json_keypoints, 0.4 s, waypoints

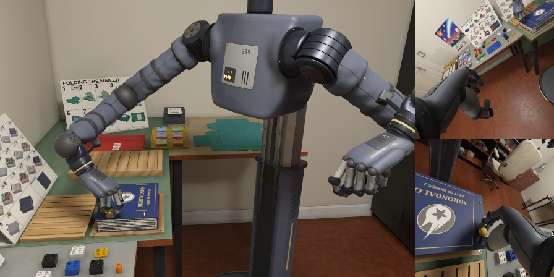R 461 -165 72, 0 -1 -100, -51 86 0, 18, tips 15 30 124, 24 63 125, 6 63 125, -10 40 61, -21 40 56. L 230 434 303, 0 0 -100, -88 48 0, 22, tips 16 -21 107, 17 -73 108, 6 -44 74, -10 -40 66, -21 -39 60. Base. Camera 823 685 631, -61 -71 -35, -76 65 2
{"right": {"points": [461.6, -164.3, 191.6, 470.9, -181.3, 71.7, 451.6, -148.9, 71.5], "thumb": [15.2, 30.3, 123.9], "index": [24.1, 62.7, 125.2], "middle": [5.9, 63.3, 125.3], "ring": [-9.6, 40.3, 61.4], "little": [-21.0, 40.2, 55.8]}, "left": {"points": [229.4, 434.2, 423.3, 211.0, 444.1, 303.3, 248.1, 424.1, 303.4], "thumb": [16.4, -21.1, 106.8], "index": [16.5, -72.7, 107.7], "middle": [6.0, -43.7, 74.1], "ring": [-10.0, -40.0, 66.0], "little": [-21.0, -38.8, 60.0]}, "base": [0.0, 0.0, 0.000]}

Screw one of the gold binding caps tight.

{"right": {"points": [462.4, -165.8, 192.1, 459.8, -177.3, 72.1, 464.0, -154.9, 72.0], "thumb": [17.2, 47.3, 117.9], "index": [22.1, 53.7, 122.2], "middle": [5.5, 54.0, 121.7], "ring": [-9.5, 41.2, 56.6], "little": [-21.2, 41.0, 53.0]}, "left": {"points": [229.5, 434.6, 423.1, 211.1, 444.5, 303.1, 248.0, 424.6, 303.2], "thumb": [16.1, -21.0, 106.9], "index": [16.6, -72.7, 107.6], "middle": [6.0, -43.6, 73.7], "ring": [-10.0, -39.8, 65.2], "little": [-20.8, -39.2, 59.6]}}
